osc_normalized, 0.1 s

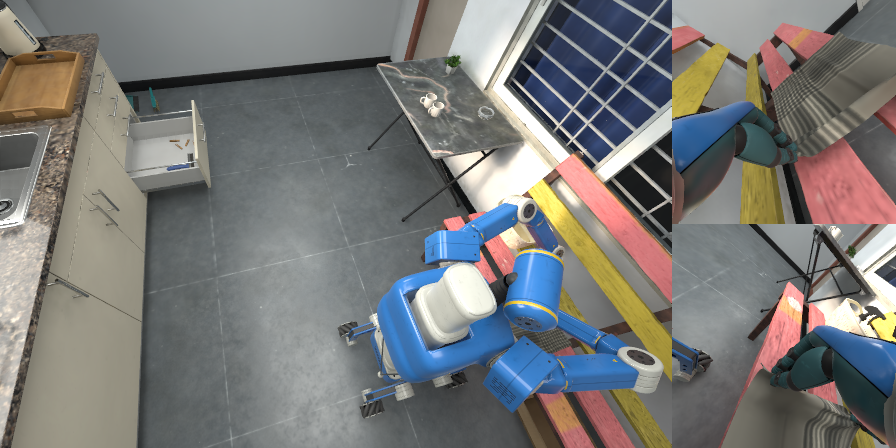R 402 56 368, 0 0 -100, 23 97 0, 0, tips 15 39 126, 22 51 126, 5 51 126. L 613 52 367, 0 0 -100, -12 99 0, 0, tips 15 -38 126, 22 -49 125, 5 -49 126. Base. Camera -544 -148 1683, 20 50 -84, 96 -28 6

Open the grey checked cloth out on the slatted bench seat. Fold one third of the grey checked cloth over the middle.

[0.000, 0.000, 0.000, 0.000, 0.000, 0.000, 1.00, 0.000, 0.000, 0.000, 0.000, 0.000, 0.000, 0.000, 0.000, 0.000, 0.000, 0.000, 0.000, 0.000, 0.000, 0.000, 1.00, 0.000, 0.000, 0.000, 0.000, 0.000, 0.000, 0.000, 0.000, 0.000, 0.000, 0.000, 0.000]
